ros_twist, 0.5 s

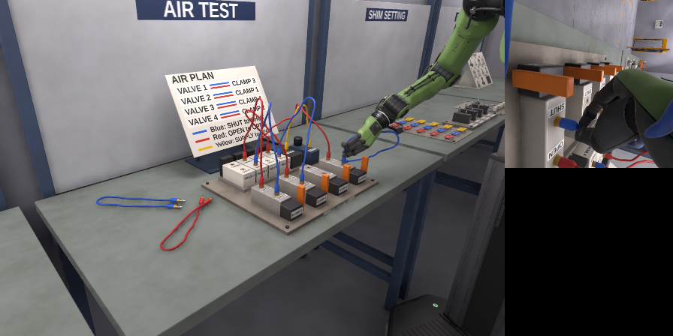R 365 -333 956, 55 -55 -63, 64 76 -10, 0, tips 20 41 124, 22 58 125, 5 32 90, -10 42 110. Base. Camera 1056 570 1361, -33 -86 -39, -93 36 0

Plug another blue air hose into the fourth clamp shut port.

twist: {linear: {x: 0.000, y: -0.001, z: 0.005}, angular: {x: 0.00, y: 0.00, z: 0.00}}
gripper: {position: 0.000}
thumb: {thumb_x: 0.000, thumb_y: 0.000, thumb_z: 0.000}
index: {index_x: 0.000, index_y: 0.000, index_z: 0.000}
middle: {middle_x: 0.000, middle_y: 0.000, middle_z: 0.000}
ring: {ring_x: 0.000, ring_y: 0.000, ring_z: 0.000}
cmd_vel: {linear: {x: 0.000, y: 0.000}, angular: {z: 0.000}}
